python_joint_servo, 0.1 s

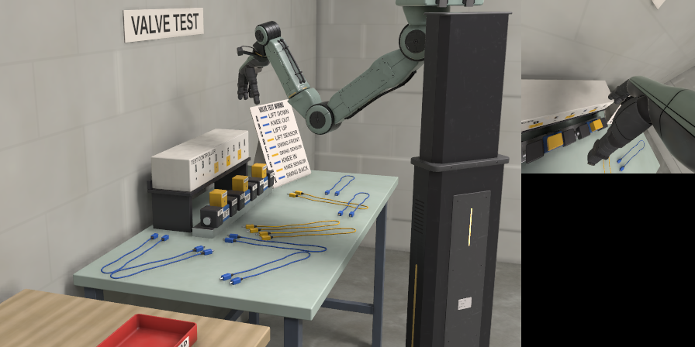R joints -36 46 102 -23 -115 20, 634 330 411, 0 0 -100, 100 0 0, 115, tips 19 -13 148, 27 125 149, 5 126 150, -16 126 145. Torso joints 733. Base. Camera -1644 1250 748, 89 -38 -24, -39 -92 -1
arm.servo_j([-0.625, 0.799, 1.786, -0.398, -2.004, 0.348])
arm.gripper.move(0.115)
arm.move_thumb(0.019, -0.013, 0.148)
arm.move_index(0.027, 0.125, 0.149)
arm.move_middle(0.005, 0.126, 0.150)
arm.move_ring(-0.016, 0.126, 0.145)
torso.move(0.733)
base.move(0.000, 0.000, 0.000)

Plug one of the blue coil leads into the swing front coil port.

arm.servo_j([-0.624, 0.799, 1.785, -0.398, -2.004, 0.348])
arm.gripper.move(0.103)
arm.move_index(0.023, 0.125, 0.149)
arm.move_middle(0.005, 0.085, 0.141)
arm.move_ring(-0.017, 0.099, 0.143)
